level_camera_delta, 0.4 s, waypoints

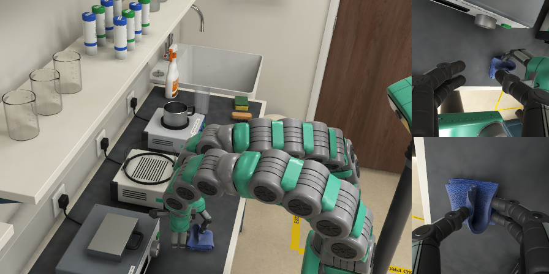R 41 1116 1188, 17 99 1, -98 17 -4, 30, tips 0 -24 145, 12 23 147, -12 23 146. L -7 998 1048, 0 94 34, -1 -34 94, 41, tips 0 30 145, 12 -29 147, -12 -29 146. Camera 1170, 4 53 84, 100 -7 0

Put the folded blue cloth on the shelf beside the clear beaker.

R519487499499500525512t500494500i500506500m500506500 L500500500500500500501t500500500i500500500m500500500
